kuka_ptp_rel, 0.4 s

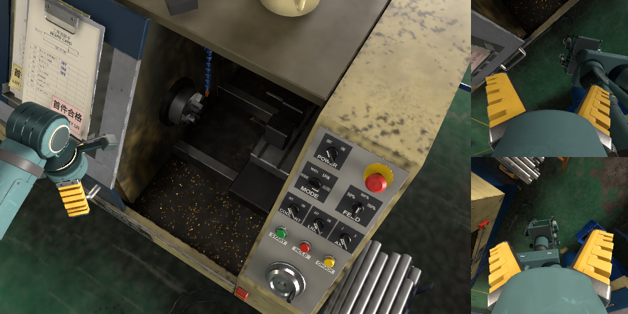R joints -10 21 4 78 -21 86 16, 551 -180 1236, 0 0 -100, 0 -100 0, 87. L joints 62 -27 12 91 -7 100 -53, 194 443 1362, 0 0 -100, 0 -100 0, 87. Torso joints 105. Camera 392 76 2098, 13 43 -89, 97 -23 3

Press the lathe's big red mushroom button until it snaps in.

R: PTP_REL {A1 -0.01, A2 0.10, A3 0.00, A4 -0.11, A5 -0.01, A6 0.03, A7 0.01}
L: PTP_REL {A1 0.06, A2 2.23, A3 2.46, A4 -2.75, A5 0.03, A6 0.42, A7 2.39}
L: GRIP(47.0)
